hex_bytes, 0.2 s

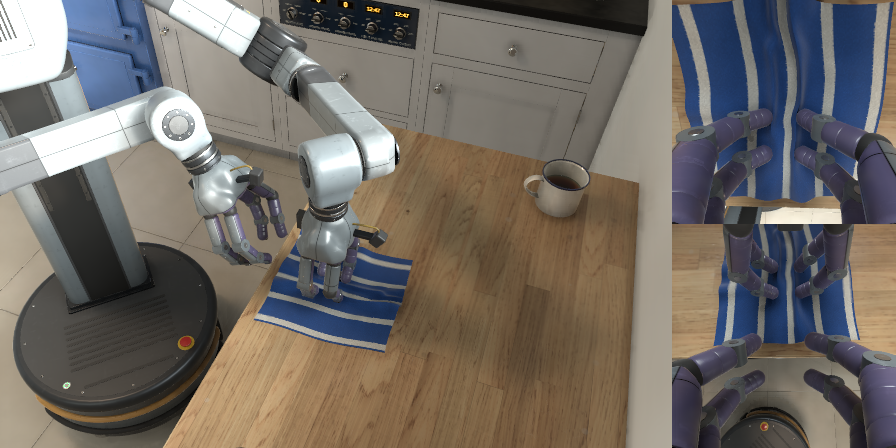R -128 786 698, 44 88 -16, -35 0 -94, 44, tips 22 -32 176, 22 31 176, -22 31 176, -22 -31 176. L -10 829 648, 0 100 0, -34 0 -94, 24, tips 22 22 176, 22 -22 176, -22 -22 175, -22 22 175. Camera 1757, 0 73 69, 100 0 0

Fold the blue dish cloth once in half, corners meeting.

800800800800800800B5D800800800800800800800800800800800800800800800800800800E9D8007CD7D98008637CC80085E7CC8007A27CC
